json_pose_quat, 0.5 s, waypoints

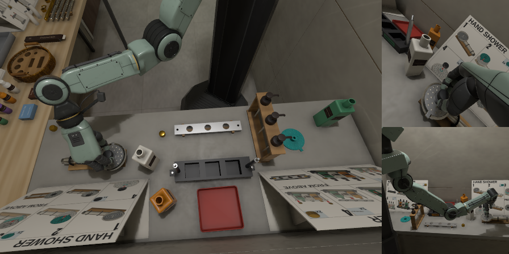R 736 -73 880, 0 0 -100, 64 77 0, 25, tips 19 33 148, 31 77 150, 8 76 149, -13 49 74. Base. Camera 676 273 1468, -30 -24 -92, -57 82 -3
{"arm": {"position": [0.736, -0.073, 0.880], "rotation": [0.001, 0.340, 0.940, -0.001], "gripper": 0.025, "thumb": [0.019, 0.033, 0.148], "index": [0.031, 0.077, 0.150], "middle": [0.008, 0.076, 0.149], "ring": [-0.013, 0.049, 0.074]}, "base": [0.000, 0.000, 0.000]}

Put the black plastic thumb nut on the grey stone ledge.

{"arm": {"position": [0.736, -0.073, 0.892], "rotation": [-0.001, 0.341, 0.940, 0.001], "gripper": 0.010, "thumb": [0.020, 0.046, 0.145], "index": [0.030, 0.071, 0.148], "middle": [0.008, 0.072, 0.147], "ring": [-0.013, 0.050, 0.069]}, "base": [0.000, 0.000, 0.001]}
